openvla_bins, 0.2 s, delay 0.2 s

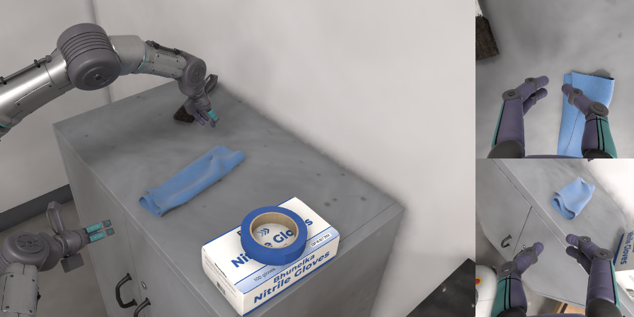R -241 128 802, 38 -9 92, 85 -37 -38, 23, tips 0 -18 96, 8 17 96, -8 17 97. L -69 -86 1063, 21 56 80, 77 41 -48, 14, tips 0 13 96, 8 -12 97, -8 -12 96. Camera 662, 1 -78 -62

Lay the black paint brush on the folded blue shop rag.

128 128 128 128 128 128 72 128 128 128 128 128 128 128 128 128 126 125 129 129 128 126 43 128 128 128 128 128 128 128 128 128
